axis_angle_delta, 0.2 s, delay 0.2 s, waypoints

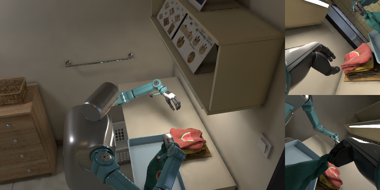R 439 -106 270, 6 48 -88, 6 87 48, 0, tips 15 41 123, 21 57 125, 5 55 124. L 608 247 211, 29 -54 -79, -38 70 -61, 31, tips 15 -24 124, 21 -70 125, 4 -70 125. Base. Camera 136 -1081 1378, 14 79 -60, 98 -20 -3

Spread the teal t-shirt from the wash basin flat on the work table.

right position: -0.4 1.4 3.8; rotation: 0.79 -0.05 -0.61 7.2; thumb: 0.2 1.2 -0.5; index: -0.1 -1.1 -0.4; middle: -0.1 -0.3 -0.1
left position: -1.0 0.5 1.0; rotation: -0.87 -0.49 0.01 3.8; gripper: 3.7; thumb: 0.0 0.3 0.0; index: 0.0 -0.3 0.0; middle: 0.0 -0.2 0.0
base: 0.0 0.1 0.0
